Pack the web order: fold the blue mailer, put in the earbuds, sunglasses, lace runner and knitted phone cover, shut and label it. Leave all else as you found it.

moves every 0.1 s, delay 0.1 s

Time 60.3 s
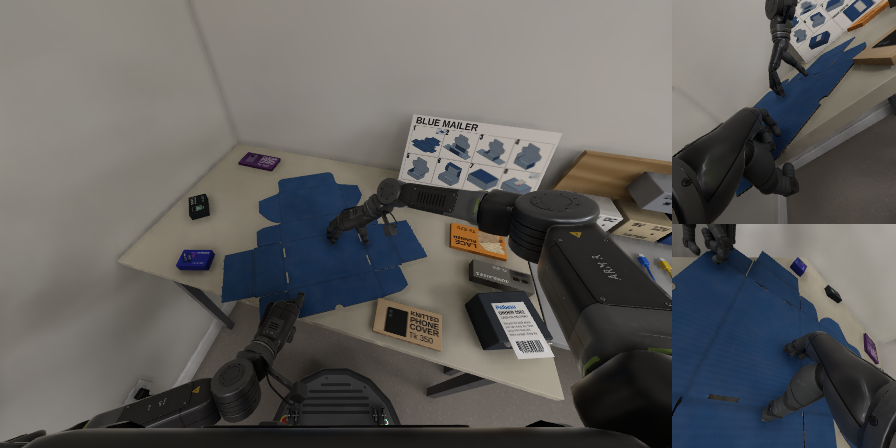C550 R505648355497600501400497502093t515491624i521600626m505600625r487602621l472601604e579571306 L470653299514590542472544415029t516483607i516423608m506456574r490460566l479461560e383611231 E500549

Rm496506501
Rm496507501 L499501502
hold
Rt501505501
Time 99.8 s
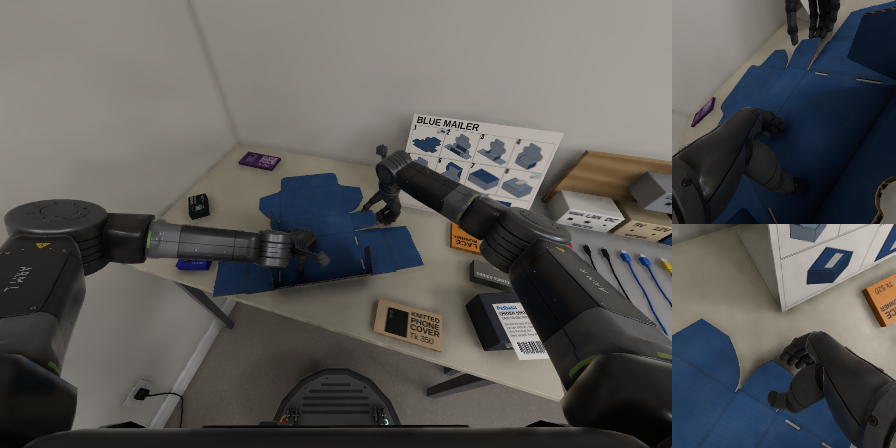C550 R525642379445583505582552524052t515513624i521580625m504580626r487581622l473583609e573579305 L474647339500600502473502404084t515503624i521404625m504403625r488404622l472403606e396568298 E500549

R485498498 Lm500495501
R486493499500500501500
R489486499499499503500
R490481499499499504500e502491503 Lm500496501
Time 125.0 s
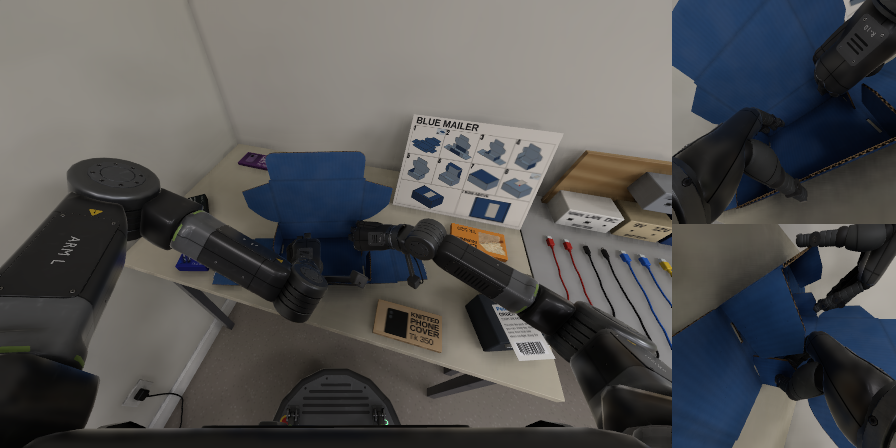C550 R514639350493571570400499491000t515540623i521553626m505553625r487551622l472548609e600602271 L481631326498597524509524403096t515513623i521398625m504394625r488393621l472396602e415559308 E500549

R501509497509500500500 L499498507500499500500
R501510497509500500500
R501510497508500500500r501494497
R501509497505500500500
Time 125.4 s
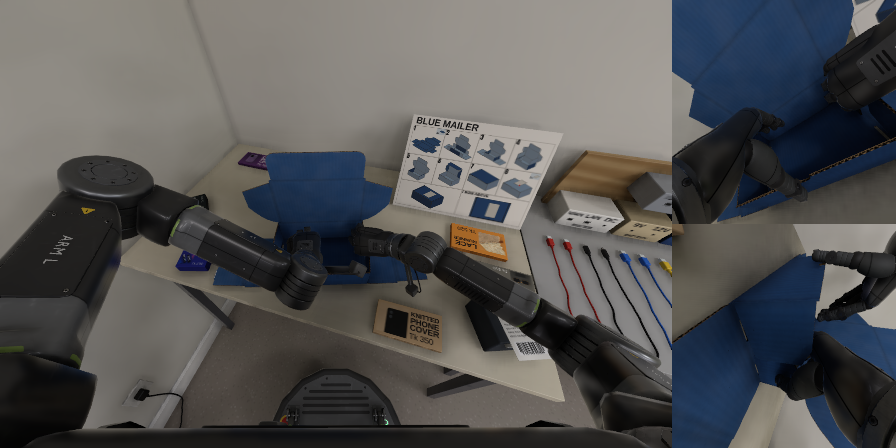C550 R514640350492561579400500491000t514540623i521553626m505553625r487551622l472548609e600605267 L480630329497597524510524403096t515513623i521398625m504394625r488393621l472396602e413558308 E500549

Lt500498501
hold
hold
Lt501498501
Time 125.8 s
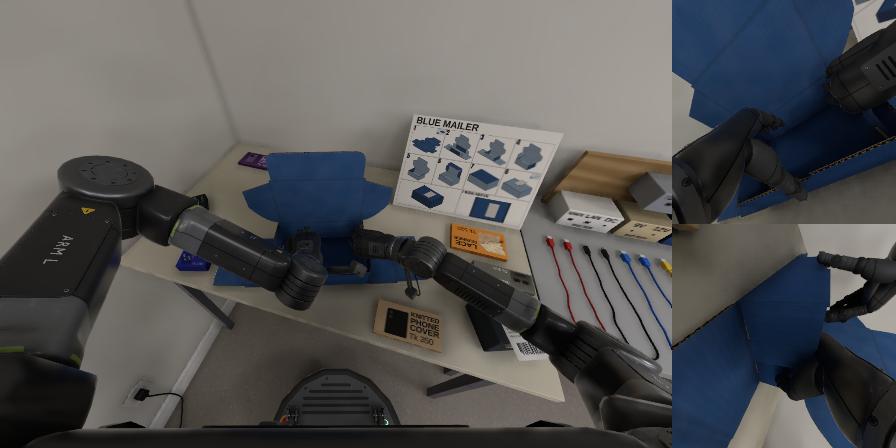C550 R514640350492558581400500490000t514540623i521553626m505553625r486551622l472548609e600606265 L480630328498597524510524403096t515513623i521398625m504394625r488393621l472396602e413558308 E500549

hold
R501507498500501500500 L500500501
R501507498502502500500 L500500503
R501507498504503500500 L500500503
R501507498505504500500 Lt500499500
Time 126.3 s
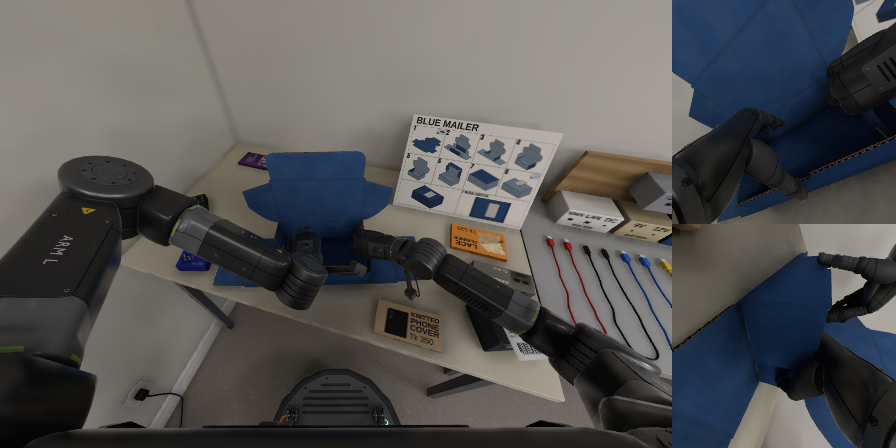C550 R514640350493556582400499492000t514540623i521553626m505553625r486551622l472548609e600607264 L480630329498597524510524403096t515512623i521398625m504394625r488393621l472396602e414558308 E500549

R501507499504504500500
Rt506516494i500491497m500496498r502492496
Lt500501500
hold
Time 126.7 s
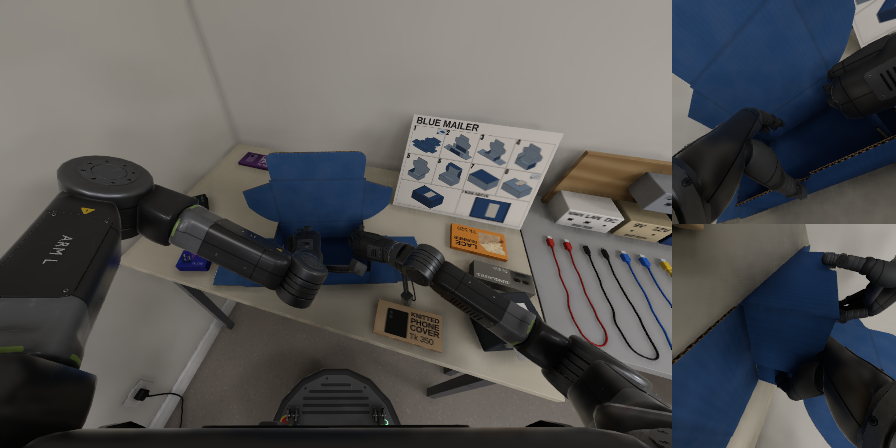C550 R514640350496553585400499495000t515540623i521553626m505553625r486552622l472548609e598611260 L480630329498597524510524403096t515511623i521398625m504394625r488393621l472396602e414558308 E500549

hold
hold
Rt506519492i498489496m500495497 L498492490i500502500m500503500r500505500l500502501e500494501
Rt507526488i498486494m500493496r503491495 L494483480i500507500m500509500r500510500l501506503e497489500
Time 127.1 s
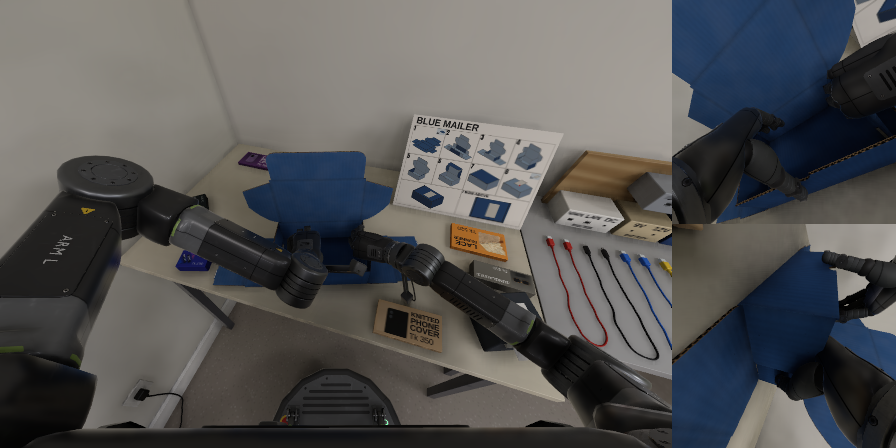C550 R514640350496553585400499496000t515540623i522553626m504553625r486552622l472548609e598611260 L480630329498597524510524403096t515513623i521398625m504394625r488393621l472396602e414558308 E500549

Ri498485494 L485471482i500509500m500512500r500513500l501508504e484480496
Rt507526488 L476465490500499500500i500507499m500512500r500513500
Rr501492496 L471478497497493498500i500508499m500512500r500511500l500505503
Rr501493496 L470495499494487495500t500494502i500499500m500499500r500503500l500505502
